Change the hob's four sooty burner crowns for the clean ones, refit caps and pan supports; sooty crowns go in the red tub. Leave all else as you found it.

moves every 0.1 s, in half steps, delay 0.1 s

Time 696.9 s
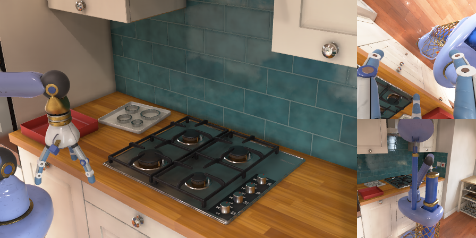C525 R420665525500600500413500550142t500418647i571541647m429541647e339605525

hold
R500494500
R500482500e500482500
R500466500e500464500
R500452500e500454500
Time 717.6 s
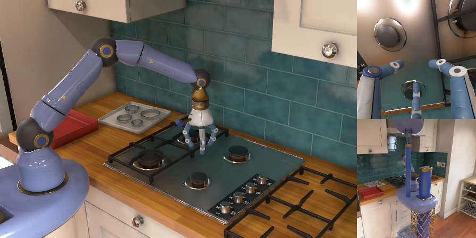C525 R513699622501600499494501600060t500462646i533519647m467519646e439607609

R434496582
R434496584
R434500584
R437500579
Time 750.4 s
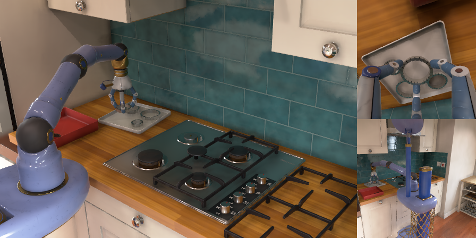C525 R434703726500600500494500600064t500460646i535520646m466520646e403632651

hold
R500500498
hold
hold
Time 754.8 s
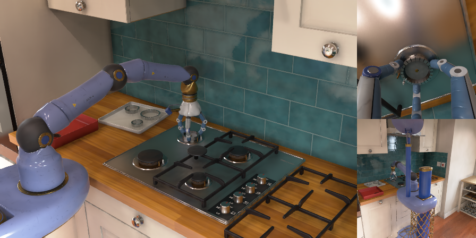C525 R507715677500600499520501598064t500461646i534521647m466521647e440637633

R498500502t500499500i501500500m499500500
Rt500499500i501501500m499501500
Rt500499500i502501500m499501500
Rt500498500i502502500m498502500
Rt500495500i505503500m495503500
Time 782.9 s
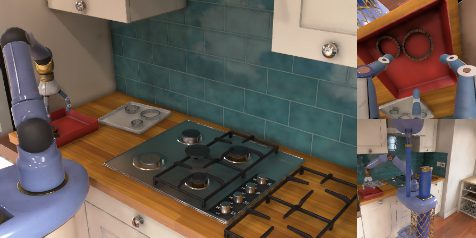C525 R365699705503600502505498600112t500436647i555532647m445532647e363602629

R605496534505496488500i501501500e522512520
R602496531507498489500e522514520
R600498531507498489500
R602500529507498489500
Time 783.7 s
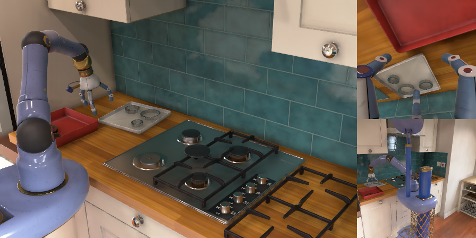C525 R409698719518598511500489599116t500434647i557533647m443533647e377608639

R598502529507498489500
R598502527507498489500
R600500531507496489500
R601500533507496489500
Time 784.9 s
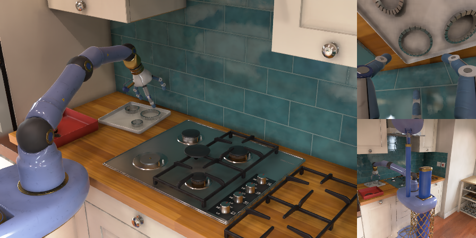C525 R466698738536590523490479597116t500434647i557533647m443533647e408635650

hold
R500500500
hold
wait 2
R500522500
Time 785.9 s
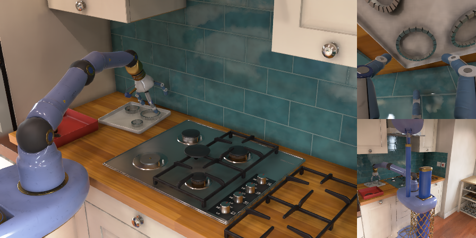C525 R467706739537590523490479597116t500434647i557533647m443533647e409639651

R500530498
R500514500
R500504500
hold
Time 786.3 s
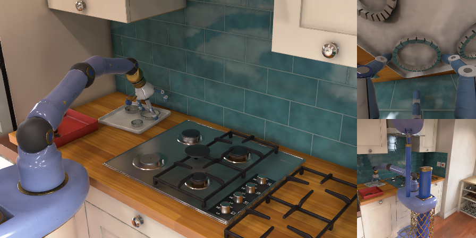C525 R467714738537590524490479597116t500434647i557533647m443533647e408641652

Rt500503500i498499500m502499500
Rt500506500i494496500m507496500
Rt500505500i492495500m508495500
Ri496498500m504498500
Rt500499500i501500500m503498500
Rt500501500i497497500m503498500
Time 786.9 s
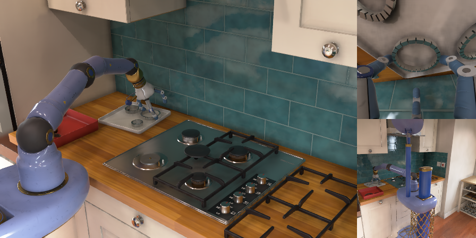C525 R467714738537590524490479597103t500439647i551530647m450529647e408641652

Rt500505500i491494500m508495500
Rt500510500i486491499m512493499
Ri488492500
Rt500513500i488490499m509495499
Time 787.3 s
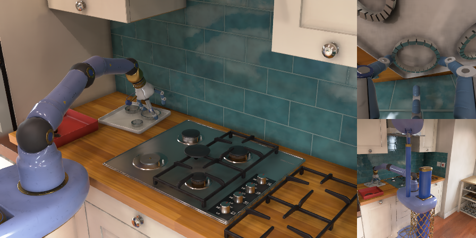C525 R467714738537590524490479597093t500440646i547530646m459523646e408641652

R500496500t500510500i493490500m502499500
R500482500t500507500i496490500m498501501
R500462500t500505500i498491500m495503501
R500440500t500504500i498492500m495503500
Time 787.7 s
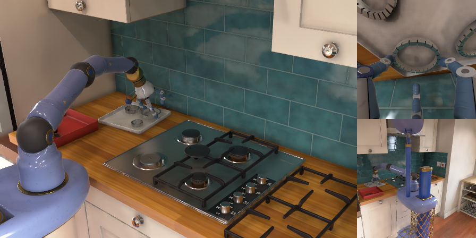C525 R467711738537590524490479597090t500440646i547531647m462522646e408641652

R498430498i497494500m496502500
R498440498t500504500i497495500m497502500
R500458498m497502500
R502478500t500503500
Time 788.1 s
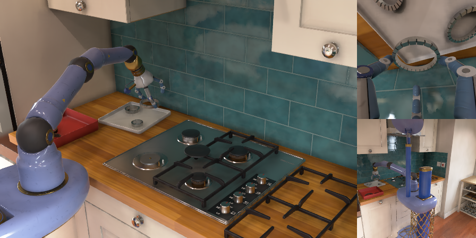C525 R467699738537590524490478597095t500440646i549530647m457525646e408635650

Ri497496500
hold
hold
R503498472500502500500e477458492
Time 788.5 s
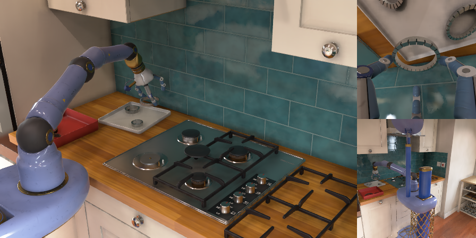C525 R467697738537590524490479597097t500439646i549530647m456526646e409635650

R503498442500504500500
R506496412500506500500m499500500
R505498398500506500500
R506502392498508500500
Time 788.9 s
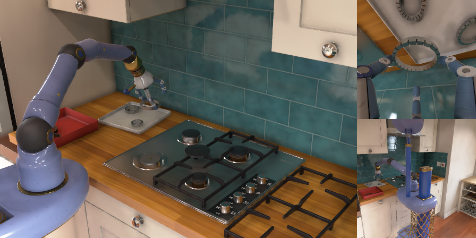C525 R468697725537590523493478597097t500440646i549530647m456526646e403622646

R504502390498508500500
R504502392498508502500
R504502390498508502500
R504500390498508502500
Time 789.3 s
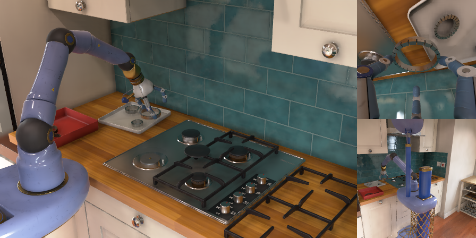C525 R469697702539590522498477597097t500440646i549530647m455525646e399605635

R504500390498508500500
R506500390498508500500
R506500390498508502500
R506498390496508502500
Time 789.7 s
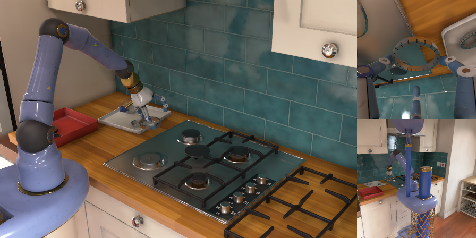C525 R470698679540590520502477597097t500440646i549530647m455525646e397594623

R506496390498508502500
R504496392498508502500
R506498392498508500500
R505500396498508500500
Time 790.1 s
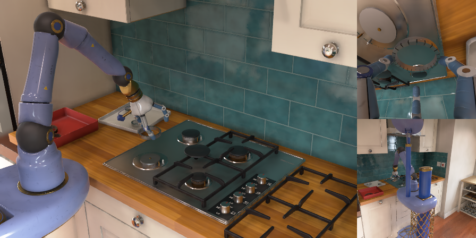C525 R472697655540590518508478597097t500440646i549530647m455525646e398586611

R503500406498508500500
R501500428
R500500452498504502500
R502500478
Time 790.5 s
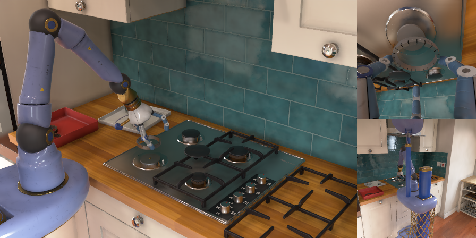C525 R472697637541590516512478597097t500440646i549530647m455525646e398582600

R501500492
hold
hold
hold
R500518500500500498500
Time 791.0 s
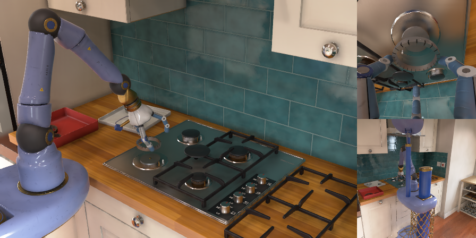C525 R472697636541590515513479597097t500440646i549530647m455525646e398581599

R500540500
R502554498500500498500
R502556498
R500546498
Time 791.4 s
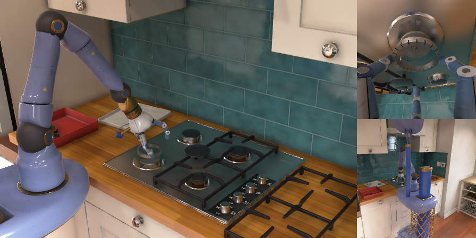C525 R473706635542589515513478597097t500440646i549530647m455525646e401584604

R500530500
R502516502
R502508504
R498502504
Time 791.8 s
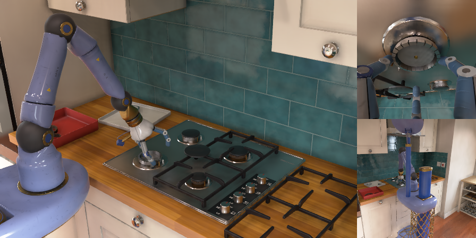C525 R473712636542589515512478597097t500440646i549530647m455525646e407587608

R492500499
R492500495
R497500492
R503498492
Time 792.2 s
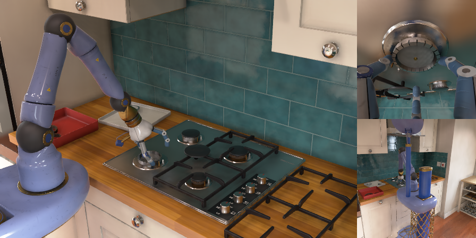C525 R472712635542589515512478597097t500440646i549530646m455525646e406587608

R509498495
R506500501
R500502502t500502500i498496500
Rt500500501i499499500
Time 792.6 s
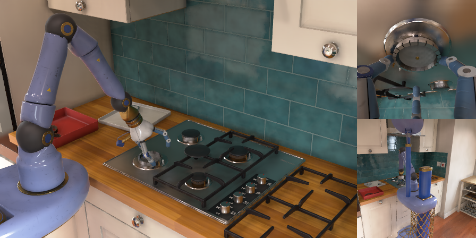C525 R473712635542589515512478597097t500441646i550531646m455525646e407587608

R498500502t500499500i500501500
Rt500499500i501501500m499501500
Rt500498499i502501500m498501500
Rt500497500i502501500m497502500
Rt500495500i505502500m493504500
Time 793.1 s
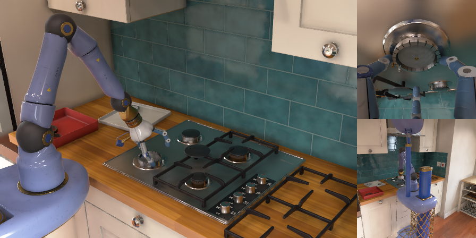C525 R473712635542589515512478597101t500438646i551532646m454526646e407587608

Rt500493500i508503500m488507500
Rt500497500i506501500
Ri503500500
hold
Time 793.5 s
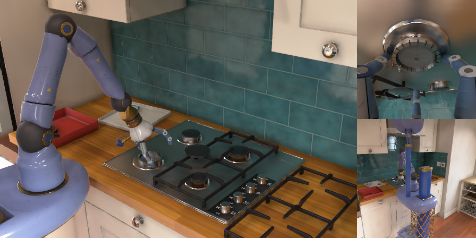C525 R473712635542589515512478597118t500433646i558534646m442533647e407587608

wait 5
R500476500
R502452500
R518442500499500506500
R542448498497500514500t500506500i497498500m503499500e511492469
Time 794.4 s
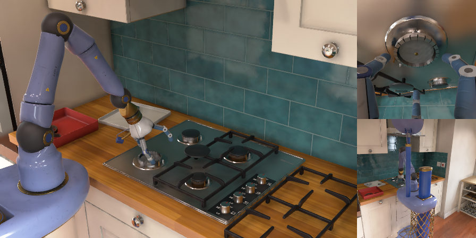C525 R473707635542589515512478597118t500433646i558534646m442533646e404585605

R573468497492502523500t500505501i497498501e547510492
R591488498489502529500t500508501i493496501m507496501
R603498495489502533500t500501500i497498500m503498500
R607498494489502533500i497498500m504497500
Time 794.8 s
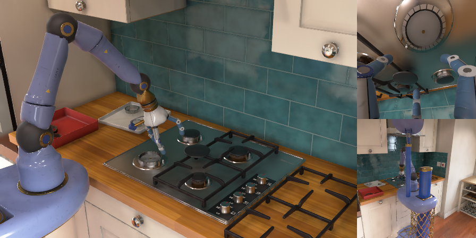C525 R486700635528595510516485598109t500439647i554532647m445532647e412586603

R599500493491502529500t500497500i501500500m499500500
R587502496492500525500t500499500i498499500m502499500
R567502496494500520500t500501500i501501500m499501500
R544502498497500512500t500501500
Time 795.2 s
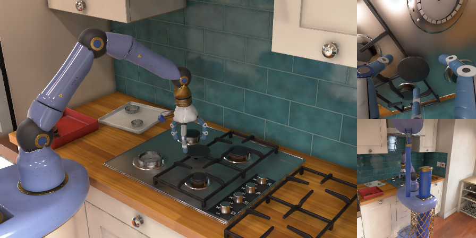C525 R506700633506600502519497598106t500437647i552530647m448530647e433601608

R520500500497500506500
hold
hold
hold
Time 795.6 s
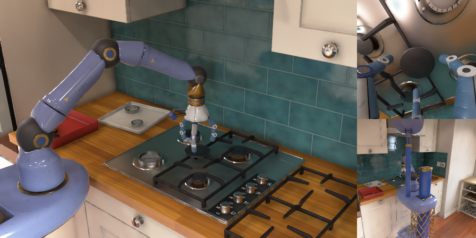C525 R512701633499600499519501598107t500438647i553531647m447530647e440608609

hold
R502516502
R504532502
R504538502
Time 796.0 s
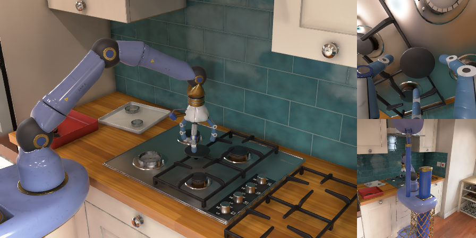C525 R512702633500600499519501598107t500438647i553531647m447530647e440608609

R500534502
R500528502
R500522502
hold
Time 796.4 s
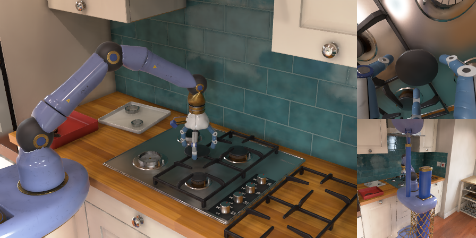C525 R512709634499600499519501598107t500438647i553531647m447531647e443612611

R500502500
hold
Rt500505500i496498500m504498500
Ri492495500
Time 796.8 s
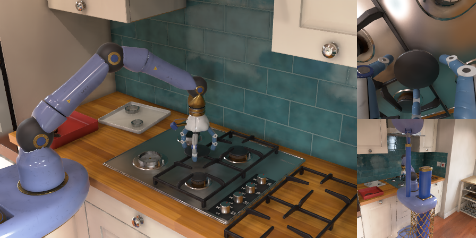C525 R512711634500600499519501598107t500439647i553531647m447530647e443612611

Rt500504500m504498500
Rt500502500i497498500m504497500
Rt500502500i502501500m504497500
Rt500498500i499499500m501499500
Rt500502500i493496499m505497500
